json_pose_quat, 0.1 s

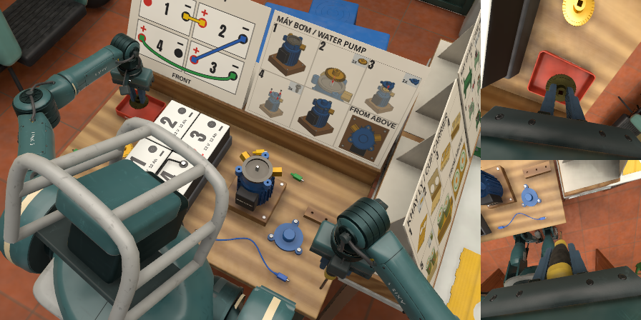R 244 -282 327, 0 0 -100, 0 -100 0, 29. L 557 428 71, 0 -1 -100, -21 98 -1, 19. Base. Camera -98 -231 1163, 48 22 -85, 47 -88 3
{"right": {"position": [0.244, -0.282, 0.327], "rotation": [0.000, -1.000, -0.002, 0.000], "gripper": 0.029}, "left": {"position": [0.557, 0.428, 0.071], "rotation": [0.001, -0.106, 0.994, -0.004], "gripper": 0.019}, "base": [0.000, 0.000, 0.000]}

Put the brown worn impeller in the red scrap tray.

{"right": {"gripper": 0.000}, "left": {"position": [0.558, 0.427, 0.066], "gripper": 0.000}}
